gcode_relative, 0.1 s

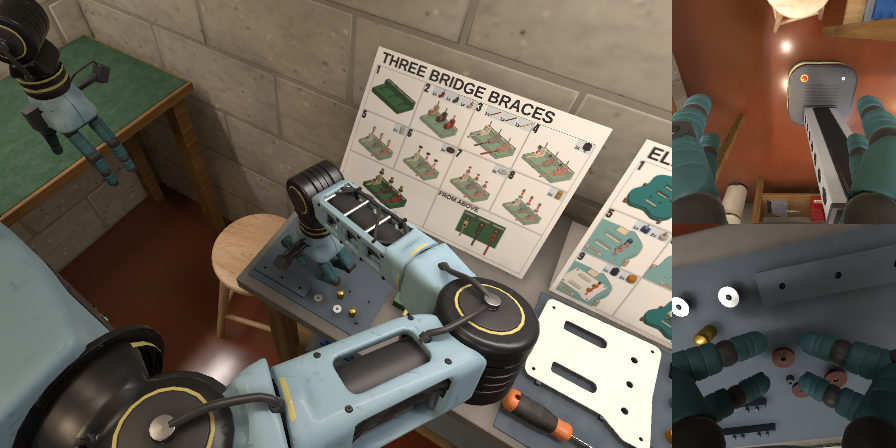R 423 -125 872, 0 0 -100, 18 98 0, 21, tips 19 -19 109, 19 18 109, -19 19 109, -19 -19 109. L 318 250 1047, 0 0 -100, 0 -100 0, 112, tips 19 66 131, 19 -66 131, -19 -66 131, -19 66 131. Base. Camera 93 -344 1553, 51 29 -81, 52 -86 2

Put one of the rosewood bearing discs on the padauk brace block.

T1 G91 G1 X0.0 Y0.1 Z-1.7 A0.0 B0.0 C0.0 S21.4
